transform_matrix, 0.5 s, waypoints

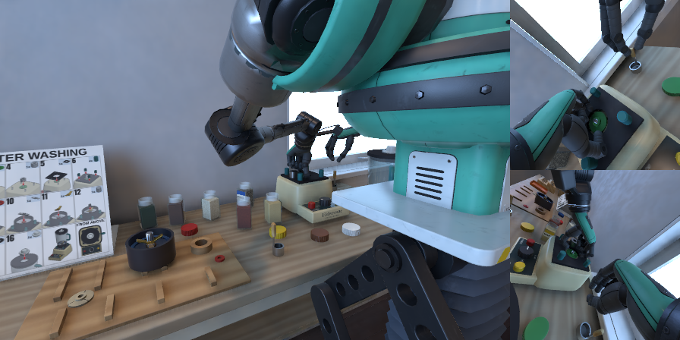R 539 -271 150, 12 24 -96, 42 87 26, 10, tips 15 35 124, 21 59 125, 4 60 125, -12 60 122, -27 62 109. L 524 -113 102, 0 0 -100, -95 31 0, 26, tips 17 -18 106, 16 -74 107, 6 -44 74, -10 -40 65, -22 -39 60. Base. Camera -214 372 343, 90 -36 -24, -38 -92 -3
right matrix: -0.899 0.423 0.117 0.539 0.439 0.867 0.237 -0.271 -0.001 0.264 -0.965 0.150; gripper: 0.010; thumb: 0.015 0.035 0.124; index: 0.021 0.059 0.125; middle: 0.004 0.060 0.125; ring: -0.012 0.060 0.122; little: -0.027 0.062 0.109
left matrix: -0.306 -0.952 0.003 0.524 -0.952 0.306 0.001 -0.113 -0.002 -0.003 -1.000 0.102; gripper: 0.026; thumb: 0.017 -0.018 0.106; index: 0.016 -0.074 0.107; middle: 0.006 -0.044 0.074; ring: -0.010 -0.040 0.065; little: -0.022 -0.039 0.060
base: 0.000 0.000 0.000

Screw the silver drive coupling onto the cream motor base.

right matrix: -0.898 0.423 0.117 0.539 0.439 0.867 0.236 -0.271 -0.001 0.264 -0.965 0.150; middle: 0.004 0.059 0.125; little: -0.027 0.061 0.109
left matrix: -0.353 -0.936 0.004 0.525 -0.936 0.353 0.000 -0.108 -0.001 -0.004 -1.000 0.141; index: 0.016 -0.075 0.108; ring: -0.010 -0.040 0.066
